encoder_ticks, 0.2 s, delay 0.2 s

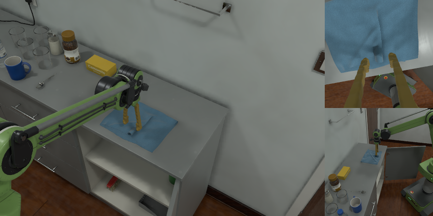R joints 40 25 113 0 89 4, 606 -477 863, 0 0 -100, -71 -71 0, 51. Torso joints 25. Camera -288 -367 1893, 67 -18 -72, -22 -97 3
2508,2331,3331,2052,3066,2099,51,25

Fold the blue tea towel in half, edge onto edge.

2508,2347,3376,2053,3068,2100,50,25
